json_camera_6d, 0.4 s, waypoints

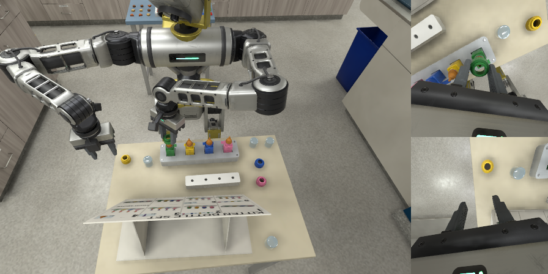R -334 54 730, -2 59 81, 96 -20 17, 52. L -133 4 795, -9 67 74, -82 -47 33, 35. Base. Camera 1614, 2 -59 -81
{"right": {"position": [-0.334, 0.054, 0.730], "rotation": [-0.263, -0.784, 0.562, 0.965, -0.199, 0.173], "gripper": 0.052}, "left": {"position": [-0.133, 0.004, 0.795], "rotation": [-0.571, 0.573, -0.588, -0.816, -0.474, 0.330], "gripper": 0.035}, "base": [0.000, 0.000, 0.000]}

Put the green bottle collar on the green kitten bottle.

{"right": {"position": [-0.334, 0.054, 0.730], "rotation": [-0.262, -0.784, 0.562, 0.965, -0.199, 0.173], "gripper": 0.052}, "left": {"position": [-0.134, 0.021, 0.819], "rotation": [-0.571, 0.572, -0.589, -0.816, -0.475, 0.329], "gripper": 0.027}, "base": [0.000, 0.000, 0.000]}
